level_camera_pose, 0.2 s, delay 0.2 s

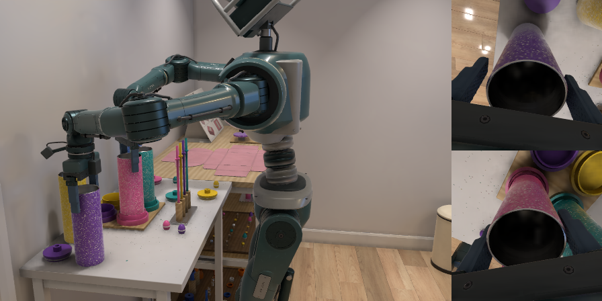R -302 391 1314, 0 100 -1, -56 1 83, 76. L -367 415 1069, 0 100 -1, 17 1 99, 93. Base. Camera 587, 0 25 97, 100 0 0
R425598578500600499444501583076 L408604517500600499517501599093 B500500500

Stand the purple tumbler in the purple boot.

R425599579500600499444501583064 L408604517500600499517501599062
